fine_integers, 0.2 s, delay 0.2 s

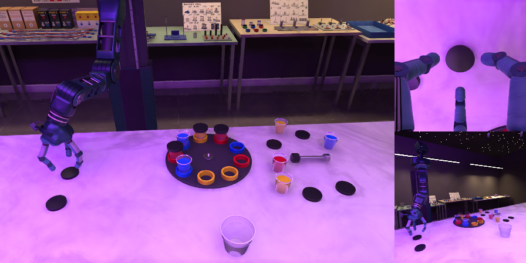R 548 -181 56, 0 0 -100, -54 84 0, 72, tips 0 -44 153, 38 22 152, -39 22 153. Base. Camera 1371 156 671, -83 11 -54, 13 99 0
54771,-18103,5600,8878,-30093,-39,7233,0,-4434,15277,3842,2218,15228,-3870,2234,15251,0,0,0

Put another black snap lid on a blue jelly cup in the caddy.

54819,-18098,5153,8905,-30160,-14,7243,0,-4451,15279,3845,2262,15227,-3822,2199,15252,16,0,0
